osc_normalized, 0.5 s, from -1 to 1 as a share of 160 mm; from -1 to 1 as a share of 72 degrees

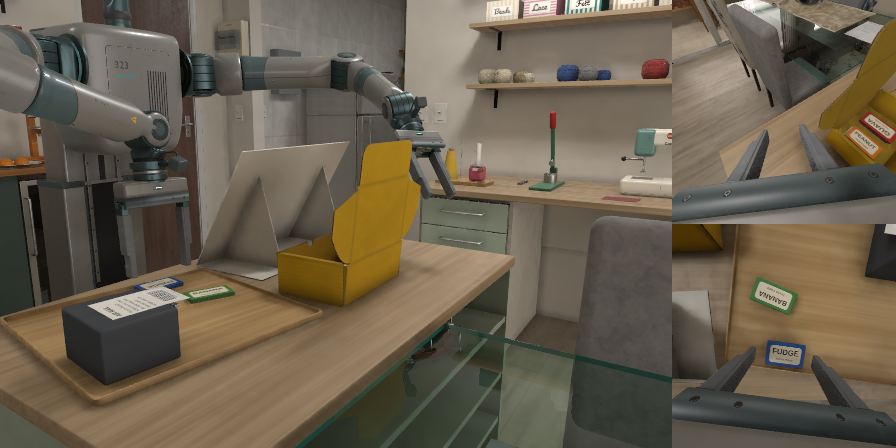R 424 -224 51, 7 -2 -100, -18 -98 1, 102. L 811 239 167, 58 -39 -71, -51 -86 5, 56. Base. Camera 1233 -872 345, -52 83 -21, 85 53 0

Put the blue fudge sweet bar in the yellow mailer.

[-0.014, -0.006, -0.117, 0.000, 0.002, -0.012, -0.60, 0.000, 0.000, 0.000, 0.000, 0.000, 0.000, 0.12, 0.000, 0.000, 0.000]
